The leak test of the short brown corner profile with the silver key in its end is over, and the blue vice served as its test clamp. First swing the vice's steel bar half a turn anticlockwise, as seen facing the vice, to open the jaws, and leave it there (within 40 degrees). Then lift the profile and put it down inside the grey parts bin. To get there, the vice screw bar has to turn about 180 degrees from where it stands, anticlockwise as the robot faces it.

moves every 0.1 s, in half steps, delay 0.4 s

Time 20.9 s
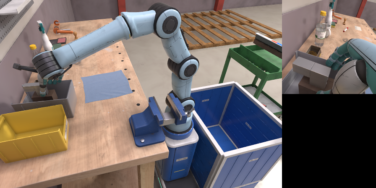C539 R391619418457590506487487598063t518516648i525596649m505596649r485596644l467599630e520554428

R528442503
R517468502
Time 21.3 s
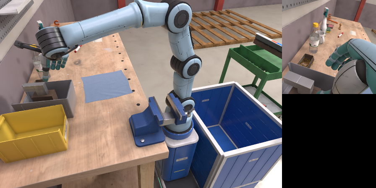C539 R400600419457590506487487598063t518516648i525596649m505596649r485596644l467599630e530551432

hold
hold
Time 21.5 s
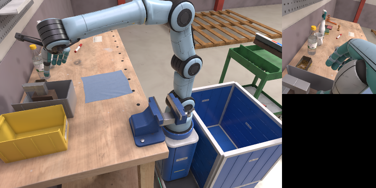C539 R402595420458590506487488598063t518516648i525596649m505596649r485596644l467599630e532550433

hold
hold
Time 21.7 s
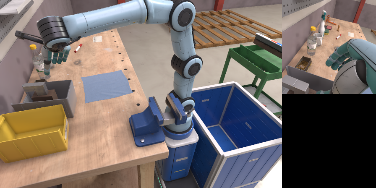C539 R403595420458590506487487598063t518516648i525596649m505596649r485596644l467599630e533550433

hold
hold
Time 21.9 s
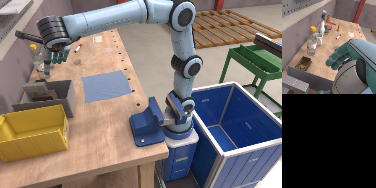C539 R403595420458590506487487598063t518516648i525596649m505596649r485596644l467599630e533550433

hold
hold
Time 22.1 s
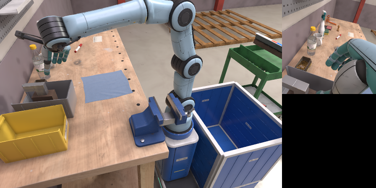C539 R403595420458590506487487598063t518516648i525596649m505596649r485596644l467599630e533550433

hold
hold
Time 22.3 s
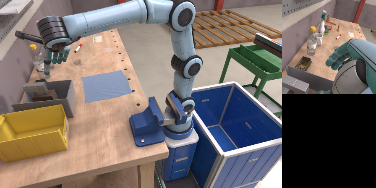C539 R403595420458590506487487598063t518516648i525596649m505596649r485596644l467599630e533550433

done
